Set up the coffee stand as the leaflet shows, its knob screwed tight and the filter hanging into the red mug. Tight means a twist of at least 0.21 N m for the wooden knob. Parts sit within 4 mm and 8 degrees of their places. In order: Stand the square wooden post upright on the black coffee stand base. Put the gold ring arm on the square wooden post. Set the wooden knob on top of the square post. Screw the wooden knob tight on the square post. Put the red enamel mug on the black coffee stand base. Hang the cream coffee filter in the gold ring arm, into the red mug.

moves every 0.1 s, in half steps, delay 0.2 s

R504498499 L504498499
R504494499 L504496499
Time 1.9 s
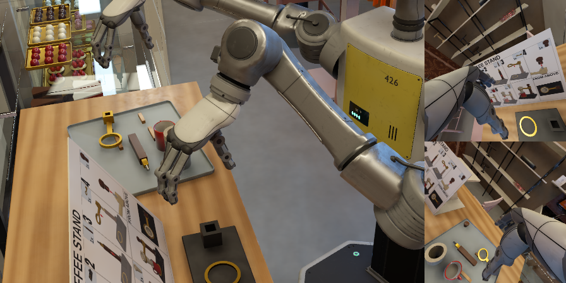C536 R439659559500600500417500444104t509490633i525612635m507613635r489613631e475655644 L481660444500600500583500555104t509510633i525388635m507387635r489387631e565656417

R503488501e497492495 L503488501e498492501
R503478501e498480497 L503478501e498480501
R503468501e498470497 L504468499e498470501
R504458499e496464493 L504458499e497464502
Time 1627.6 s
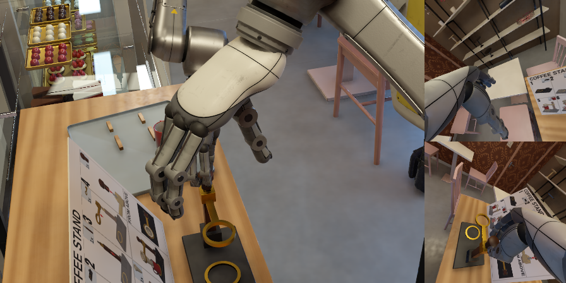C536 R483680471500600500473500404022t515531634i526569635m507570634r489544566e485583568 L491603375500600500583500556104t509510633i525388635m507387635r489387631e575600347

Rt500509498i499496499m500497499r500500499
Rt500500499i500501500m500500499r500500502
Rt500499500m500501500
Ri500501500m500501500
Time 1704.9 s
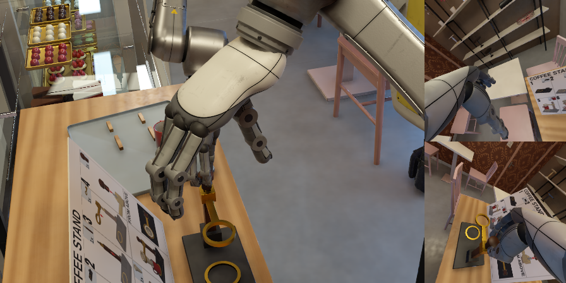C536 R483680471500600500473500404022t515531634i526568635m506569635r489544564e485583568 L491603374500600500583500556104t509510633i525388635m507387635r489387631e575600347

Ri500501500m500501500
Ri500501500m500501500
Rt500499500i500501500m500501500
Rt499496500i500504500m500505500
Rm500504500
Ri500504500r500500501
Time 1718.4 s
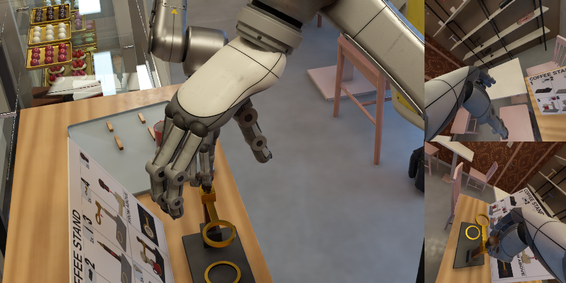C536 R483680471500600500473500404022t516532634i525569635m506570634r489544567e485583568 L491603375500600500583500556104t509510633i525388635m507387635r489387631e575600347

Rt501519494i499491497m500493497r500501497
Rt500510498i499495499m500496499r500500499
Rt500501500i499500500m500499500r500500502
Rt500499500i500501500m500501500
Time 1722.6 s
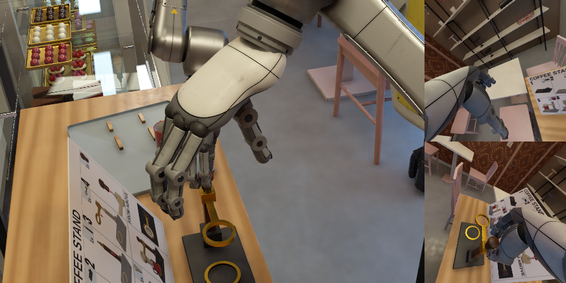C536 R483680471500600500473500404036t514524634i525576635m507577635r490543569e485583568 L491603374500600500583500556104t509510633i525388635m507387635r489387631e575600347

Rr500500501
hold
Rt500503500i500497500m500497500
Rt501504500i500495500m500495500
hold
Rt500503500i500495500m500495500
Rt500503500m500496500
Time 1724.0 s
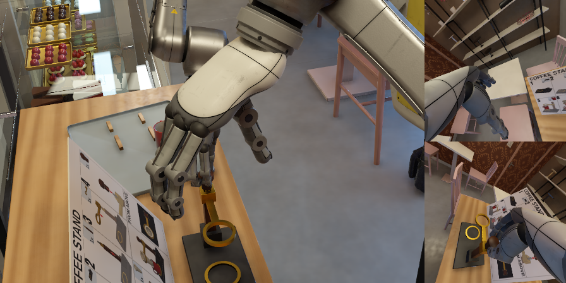C536 R483680471500600500473500404023t515531634i526569635m507569635r489544569e485583568 L491603374500600500583500556104t509510633i525388635m507387635r489387631e575600347

Rt500499500i500501500m501501500r500500502
hold
Rt500499500i500501500m500502500
Ri500501500
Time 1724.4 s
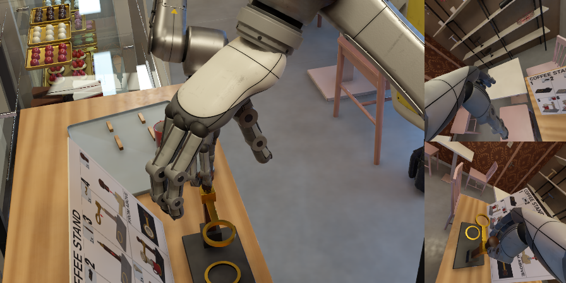C536 R483680471500600500473500404025t515529634i526570635m507570635r490543569e485583568 L491603374500600500583500556104t509510633i525388635m507387635r489387631e575600347

Rt500499500i500502500m500502500
Rt499496500i500504500m500504500
hold
Ri500504500m500503500
Rt500499500i500503500m500502500r500500501
hold
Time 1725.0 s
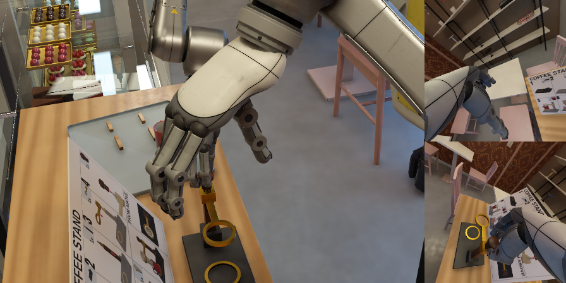C536 R483680471500600500473500404033t514525634i526574635m507575635r489543569e485583568 L491603374500600500583500556104t509510633i525388635m507387635r489387631e575600347

Rr500500502
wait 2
Rt500503500i500497500m500497500
Rt501504500i500495500m500496500
Ri500495500m500496500
Rt500503500i500495500m500496500
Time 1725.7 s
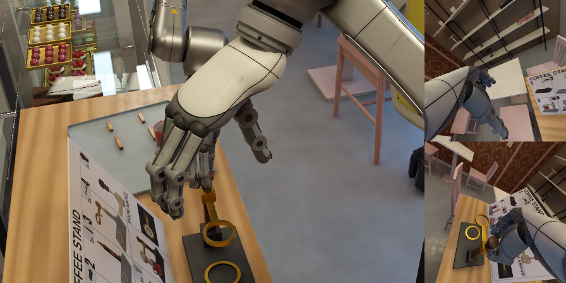C536 R483680471500600500473500404033t515526634i526575635m507575635r489543571e485583568 L491603374500600500583500556104t509510633i525388635m507387635r489387631e575600347

Rt500502501m500496501
Rt500503501
Rt500503499i500498499m500499499
Rt501512496i499494498m500496497r500500497
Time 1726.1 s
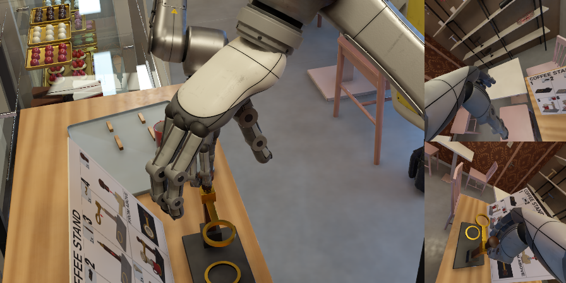C536 R483680471500600500473500404025t515529634i526570636m507570636r489543571e485583568 L491603375500600500583500556104t509510633i525388635m507387635r489387631e575600347

Rt501518494i498491497m500493496
Rt501518495m500492497r500500497
Rt501513496i499493498m500494498r500500497
Rt501513496r500500497
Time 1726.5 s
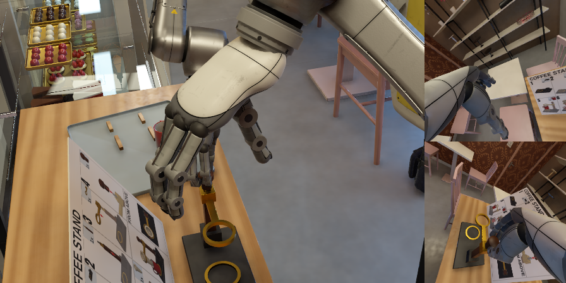C536 R483680471500600500473500404022t515531633i525569635m507570634r489543569e485583568 L491603375500600500583500556104t509510633i525388635m507387635r489387631e575600347

Rt500513496r500500497
Rt500507498i499496499m500497499r500500499
Rt500500501i499500500m500499500r500500502
Rt500499500i500501500m500501500
Ri500501500
Ri500501500m500501500
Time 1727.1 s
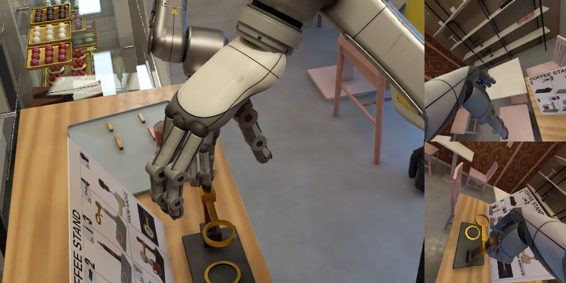C536 R483680471500600500473500404024t515529634i525569635m507570635r490543567e485583568 L491603374500600500583500556104t509510633i525388635m507387635r489387631e575600347

Rt500499500i500502500m500502500
Rt499497500i500504500m500504500
Rt499496500
Rt500498500i500503500m500503500r500500501
Rt500499500i500502500m500502500r500500502
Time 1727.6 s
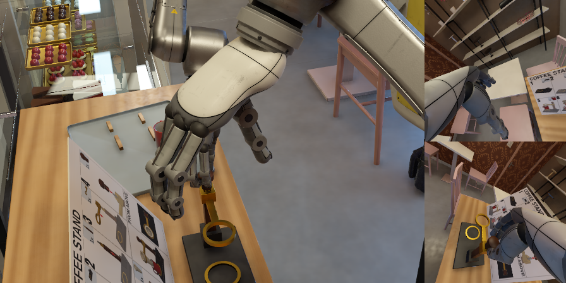C536 R483680471500600500473500404032t515526634i526574635m507574635r489543568e485583568 L491603374500600500583500556104t509510633i525388635m507387635r489387631e575600347

Ri500502500r500500503
hold
hold
Rr500500501
Rt500502500i500497500m500497500
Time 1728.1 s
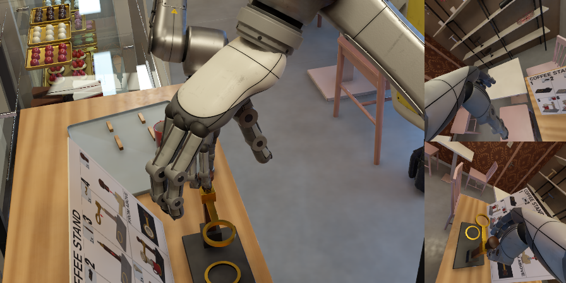C536 R483680471500600500473500404035t514525634i526576635m507576635r489543571e485583568 L491603374500600500583500556104t509510633i525388635m507387635r489387631e575600347

Rt501504500i500496500m500496500
Ri500496500
Ri500496500m500496500
Rt500503500i500496500m500496500
hold
Rt500502500i500499500m500499500
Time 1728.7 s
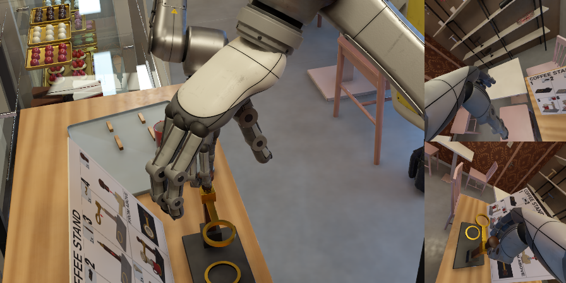C536 R483680471500600500473500404027t515529634i526572635m507572635r489543571e485583568 L491603375500600500583500556104t509510633i525388635m507387635r489387631e575600347

Rt501511497i499496498m500496498r500500498
Rt502520494i499491497m499491496r500500497
Rt502522493i498490497m499490496r500500497
Rt502522493i498489497m499489496r500500497
Rt502521493r500500497
Rt501522493r500500497
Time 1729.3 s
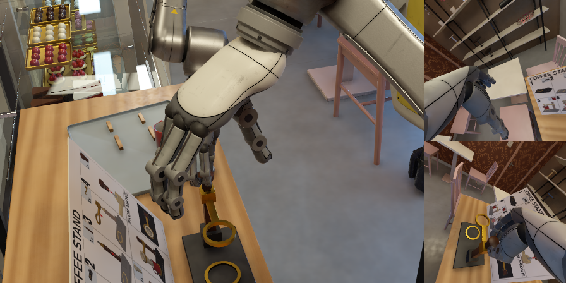C536 R483680471500600500473500404022t515531633i525569635m506569634r489543568e485583568 L491603375500600500583500556104t509510633i525388635m507387635r489387631e575600347

Rt501522493r500500497
Rt501521493i499490497r500501497
Rt500511497i499495498m500495498r500500499
Rt500500499i499500500m500499500r500500502
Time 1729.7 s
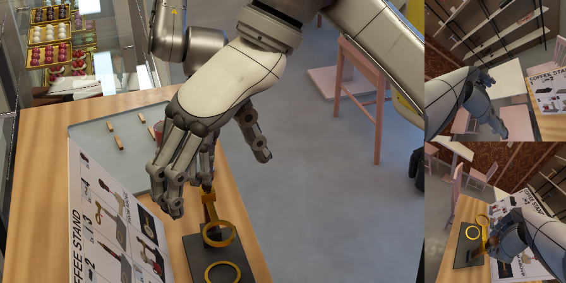C536 R483680471500600500473500404021t515531633i525568635m506569634r489544564e485583568 L491603374500600500583500556104t509510633i525388635m507387635r489387631e575600347

Rt500499500i500501500m500501500
hold
Rt500501500i500501500m500501500
Rt500499500i500501500m500501500
Rt499497500i500505500m500505500
Rt499496500i500504500
Rt500497500m500504500r500500501
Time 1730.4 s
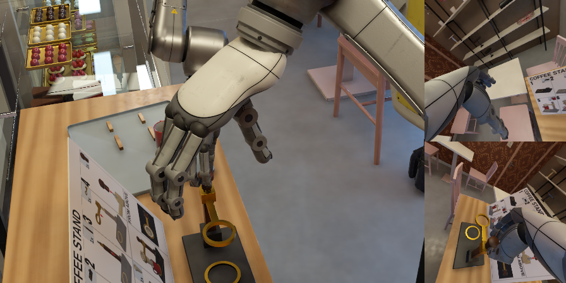C536 R483680471500600500473500404027t515528634i525571635m506571635r489544566e485583568 L491603375500600500583500556104t509510633i525388635m507387635r489387631e575600347

Ri500502500r500500503
Rm501501500r500500504
Rr500500504
Ri500501500m501501500
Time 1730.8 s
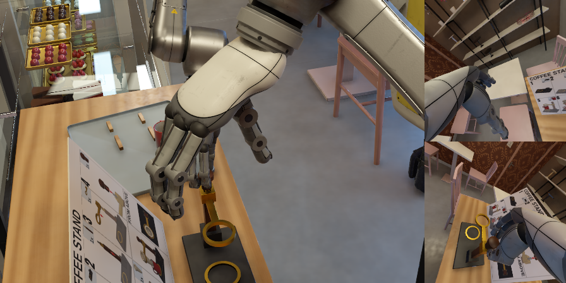C536 R483680471500600500473500404034t514525634i525575635m506576635r489544568e485583568 L491603374500600500583500556104t509510633i525388635m507387635r489387631e575600347

hold
Rt500502501i500498501m500497501r500500501
Rt500503501i500496501m500496501
Rt501504500i500496500m500495500
Rt501505500i500494500m500495500
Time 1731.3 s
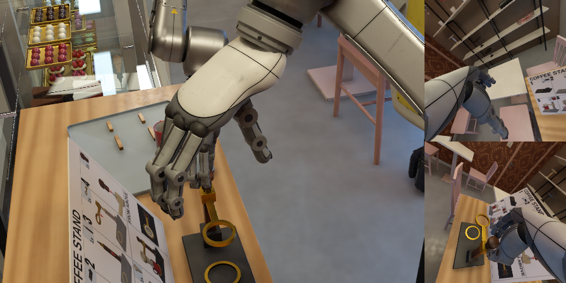C536 R483680471500600500473500404033t514526634i525575636m507575635r489544571e485583568 L491603374500600500583500556104t509510633i525388635m507387635r489387631e575600347

Rt500501500i500498500m500499500
Rt500507499i500496499m500497499r500500499
Rt501514496i499494498m499494497r500500497
Rt501515496i499493498m499493497
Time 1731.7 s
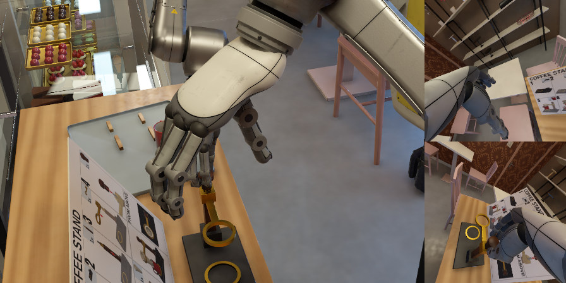C536 R483680471500600500473500404024t515530634i525570635m507571635r489544571e485583568 L491603375500600500583500556104t509510633i525388635m507387635r489387631e575600347

Rt501515496i499492498m500492497r500500497
Rt501515496r500500497
Rt501515496r500500497
Rt501515496r500500497
Rt501514496r500500497
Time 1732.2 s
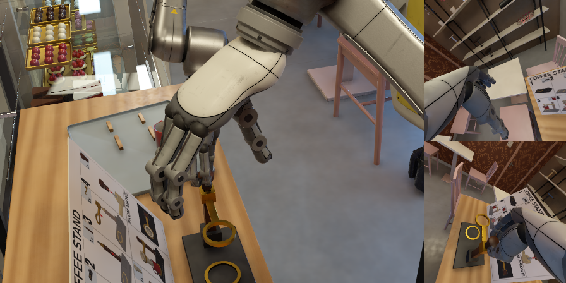C536 R483680471500600500473500404022t515531634i526569635m507569635r489544566e485583568 L491603375500600500583500556104t509510633i525388635m507387635r489387631e575600347

Rt500507498i499496499m500497499r500500499
Rt500501500i500501500m500499500r500500502
Rt500499500m500501500
Ri500501500
Rt500499500i500501500m500501500
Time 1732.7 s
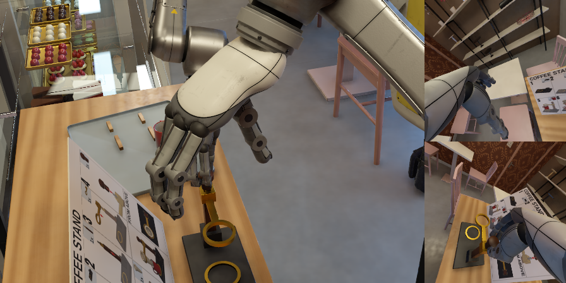C536 R483680471500600500473500404024t515530634i526570635m507570635r489544565e485583568 L491603374500600500583500556104t509510633i525388635m507387635r489387631e575600347

Ri500501500m500501500
Rt499496500i500505500m500505500
Rt499495500i500505500m500506500r500500502
Rt499497500i500505500m500504500r500500504
Ri500502500
hold
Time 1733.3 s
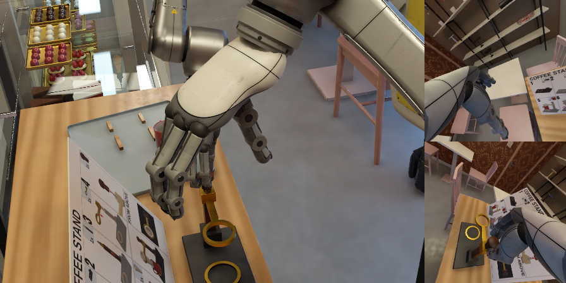C536 R483680471500600500473500404035t514525634i526575635m507576635r489544568e485583568 L491603374500600500583500556104t509510633i525388635m507387635r489387631e575600347

Rr500500501
hold
Rr500500501
Rt501504500i500497500m500497500
Rt501505500i500495500m500495500
Rt501505500i500495500
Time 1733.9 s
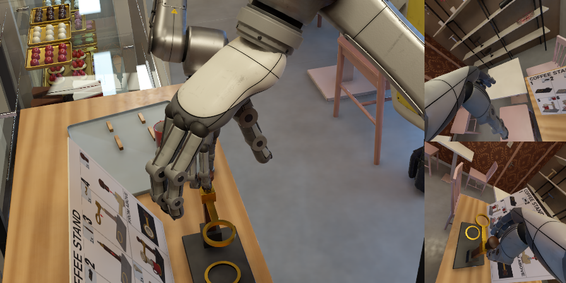C536 R483680471500600500473500404035t514525634i526576635m507576635r489544571e485583568 L491603374500600500583500556104t509510633i525388635m507387635r489387631e575600347

Rt501504500i500495500m500495500
Rt500502500i500499500m500499500
Rt501509498i499497499m500497499r500500498
Rt502518495i499493498m499493497r500500497
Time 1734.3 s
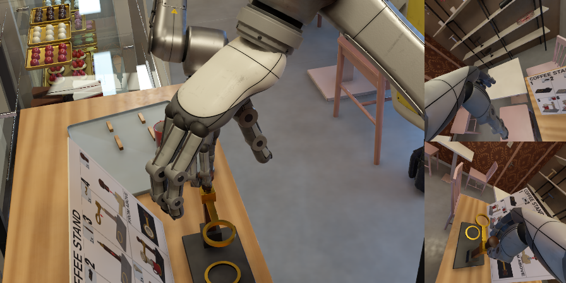C536 R483680471500600500473500404026t515529634i526570635m507571635r489544571e485583568 L491603375500600500583500556104t509510633i525388635m507387635r489387631e575600347

Rt502522493i499490497m499491496r500500497
Rt502520493i499491497r500500497
Rt502521493i498489497m500490496r500500497
Rt501517495i499491497m500492497r500500497
Rt500514496i499493498m500493498r500500497
Rt500514496m500494498r500501497
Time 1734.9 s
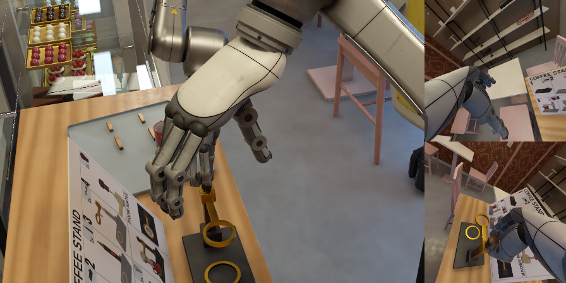C536 R483680471500600500473500404022t516532634i525569635m506570634r489544566e485583568 L491603375500600500583500556104t509510633i525388635m507387635r489387631e575600347

Rt500507498i499497499m500497499r500500499
Rt500501500i499500500m500500499r500500502
Rt500500499i500501500m500501500
Rt500500499
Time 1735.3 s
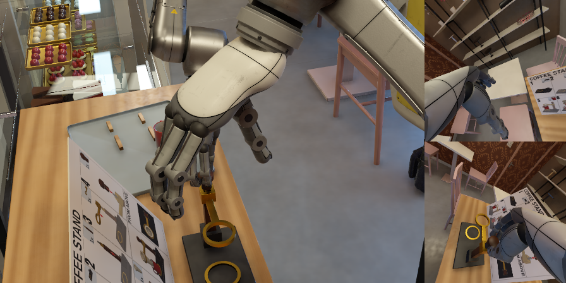C536 R483680471500600500473500404023t515531634i525570635m507570635r489544564e485583568 L491603375500600500583500556104t509510633i525388635m507387635r489387631e575600347

Rt500500499i500501500m500501500
Ri500501500m500501500
Rt499497500i500504500m500505500
Rt499496501i500504500m500504500
Rm500502500
Ri500502500m500501500r500499502
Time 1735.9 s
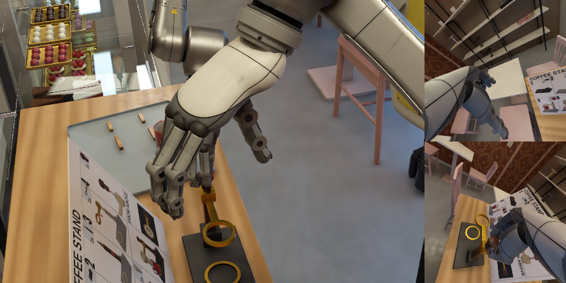C536 R483680471500600500473500404028t515528633i526572635m507573635r489544566e485583568 L491603374500600500583500556104t509510633i525388635m507387635r489387631e575600347

Rr500499504
Rm500501501
Rr500500503
hold
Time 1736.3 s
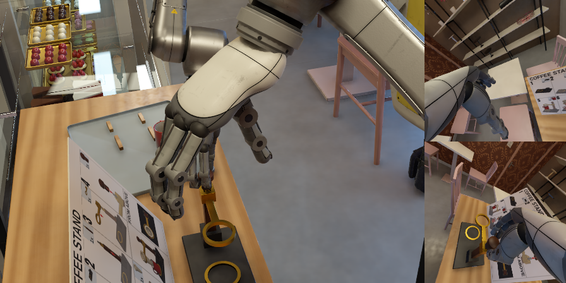C536 R483680471500600500473500404035t514525634i526576635m507576635r489543569e485583568 L491603374500600500583500556104t509510633i525388635m507387635r489387631e575600347

Rt501504500i500498500m500497500
Rt501506500i500496500m500495500r500500501
Rm500495500
Rt501505500i500496500m500495500
Rt500499500i500496500
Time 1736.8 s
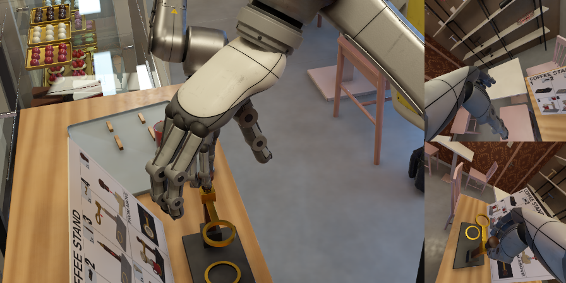C536 R483680471500600500473500404028t515529634i526573635m507573635r489543571e485583568 L491603374500600500583500556104t509510633i525388635m507387635r489387631e575600347

Rt501508498i500498499m500496498r500500499
Rt501517495i499495498m500493496r500500497
Rt502523493i499493498m500491496
Rt502522493i499492498m500490496r500500497
Rt501515496i499495499m500493498r500500497
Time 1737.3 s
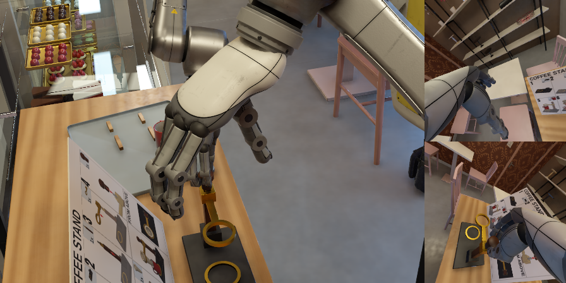C536 R483680471500600500473500404023t515531634i526570634m507570635r489543569e485583568 L491603374500600500583500556104t509510633i525388635m507387635r489387631e575600347

Rt501514496r500500497
Rt501514496r500500497
Rt501513496r500501497
Rt500507499i500498500m500497499r500500499
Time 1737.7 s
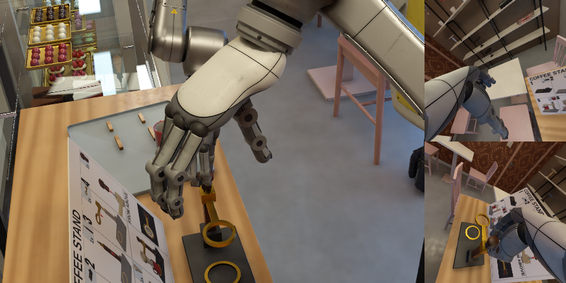C536 R483680471500600500473500404022t515532634i525570635m507570635r489543566e485583568 L491603375500600500583500556104t509510633i525388635m507387635r489387631e575600347

Rt500501500i501500500m500499500r500500502
Rt500499500i500501500m500501500
Rm500501500
Ri499501500m500501500
Rt500500499i500502500m500502500
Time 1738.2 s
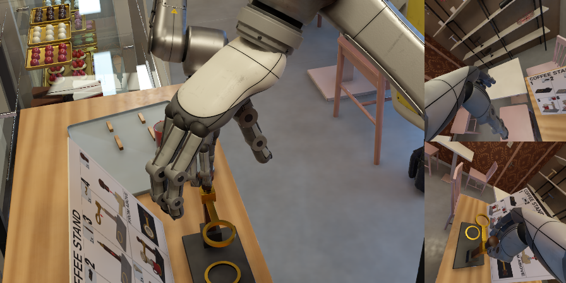C536 R483680471500600500473500404026t515529634i525571635m507572635r489543566e485583568 L491603374500600500583500556104t509510633i525388635m507387635r489387631e575600347

Rt499497500i500504500m500505500
Rt499496500i500503500m500504500
hold
Ri500501500m500501500r500500502
Ri500501500r500500503
Ri500502500r500500504
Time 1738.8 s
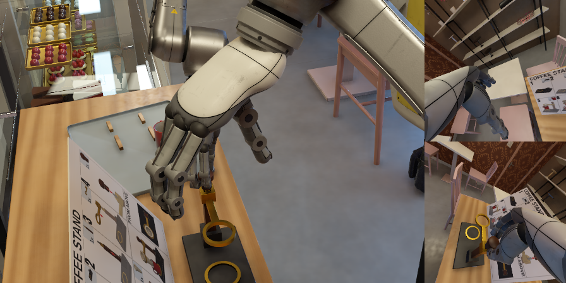C536 R483680471500600500473500404034t514525634i525575635m507576635r489543567e485583568 L491603374500600500583500556104t509510633i525388635m507387635r489387631e575600347

hold
Rr500500502
Rt501503500i500498501m500496500
Rt501505500i500497500m500495500
Ri500496500m500495500
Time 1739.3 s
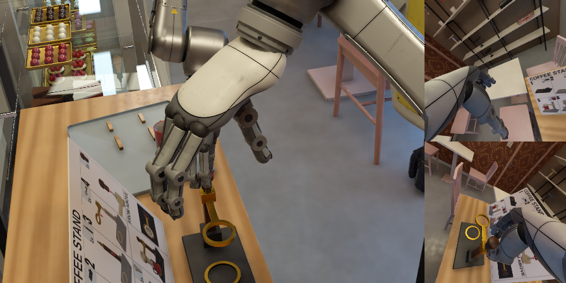C536 R483680471500600500473500404035t514525634i525576635m507576635r489543571e485583568 L491603375500600500583500556104t509510633i525388635m507387635r489387631e575600347

Rt501504500i500495500m500496500
Rt500499500m500497500
Rt500501500i500501500m500499500
Rt501509498i500498499m500495498r500500499
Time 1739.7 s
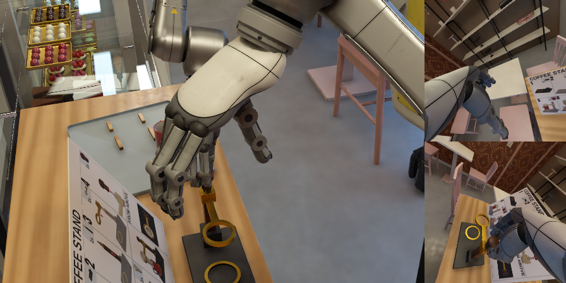C536 R483680471500600500473500404027t515529634i525572635m507571636r489543571e485583568 L491603375500600500583500556104t509510633i525388635m507387635r489387631e575600347

Rt501514496i499496498m499494497r500500497
Rt501511497i499496499m500495498
Rt501512497i499496499m500493498r500500497
Rt501513497i500495499r500500497
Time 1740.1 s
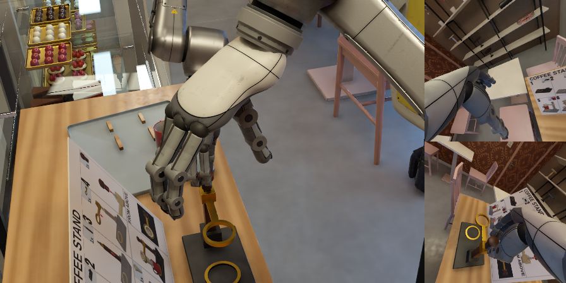C536 R483680471500600500473500404023t515531634i525570635m507570635r489543568e485583568 L491603375500600500583500556104t509510633i525388635m507387635r489387631e575600347

Rt501516496i500494499m499491497r500500497
Rt501516496r500500497
Rt500508498i499497499m500496498r500500499
Rt500499500i499500500m501500500r500500502
Ri500501500m501501500
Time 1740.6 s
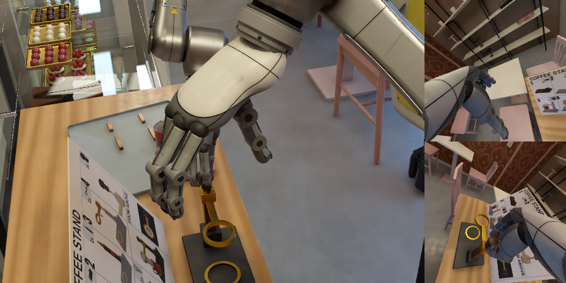C536 R483680471500600500473500404022t515531634i526570635m506569635r489543565e485583568 L491603375500600500583500556104t509510633i525388635m507387635r489387631e575600347

Rt500499500i500501500m500501500
Ri500502500m500501500
Rt500499500m500502500
Rt499496500i500504500m500505500
Ri500502500m500504500
Ri500502500m500503500r500500501
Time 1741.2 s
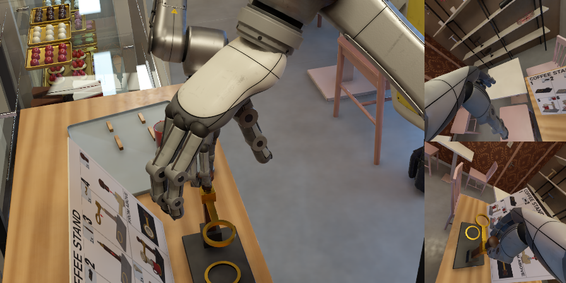C536 R483680471500600500473500404028t515528634i525572635m507572636r489543567e485583568 L491603374500600500583500556104t509510633i525388635m507387635r489387631e575600347

Rt500499500i500501500m500502500r500500502
Ri500502500r500500503
Rr500500503
hold
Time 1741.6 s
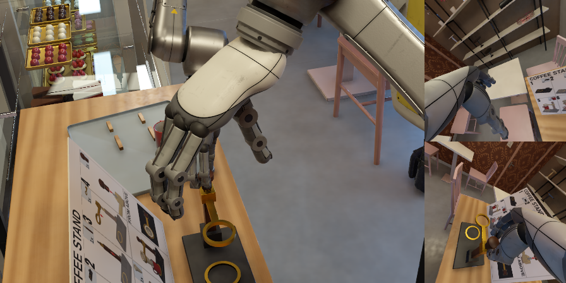C536 R483680471500600500473500404035t514525634i525575635m507577636r489543569e485583568 L491603374500600500583500556104t509510633i525388635m507387635r489387631e575600347

hold
Rt501503500i500498500m500496499r500500501
Rt501505500i500496500m500494499
Rm500495500
Rt501504500i500496500m500496500
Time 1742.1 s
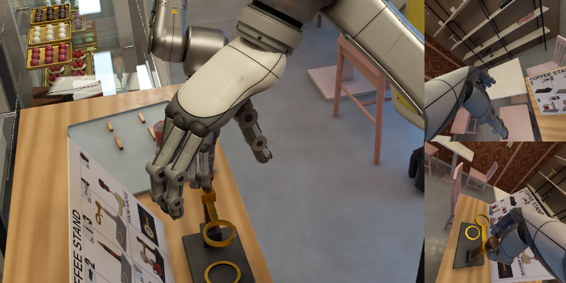C536 R483680471500600500473500404030t515527634i525574635m507574635r489543571e485583568 L491603374500600500583500556104t509510633i525388635m507387635r489387631e575600347

Rt500499500i500496500m500497500
Rt500503499i500499500m500498499
Rt501511497i500497499m499496498r500500497
Rt501515496i499496499m499495498
Rt501515496m500494498r500500497
